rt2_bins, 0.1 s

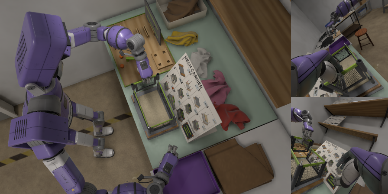R 516 -260 235, 14 53 -84, 60 63 50, 34, tips 15 23 124, 24 71 125, 6 71 125, -10 40 66. L 434 132 233, 4 -5 -100, -31 95 -6, 0, tips 15 -42 124, 24 -55 126, 7 -55 125, -10 -43 56. Base. Camera 454 -413 1414, -2 35 -94, 100 -8 -5

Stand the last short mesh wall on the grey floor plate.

0 128 128 128 128 128 128 166 128 128 128 128 128 128 128 128 128 128 128 128 128 128 124 128 128 128 255 128 128 128 128 128 128 128 128 128 128 128 128 128 128 128
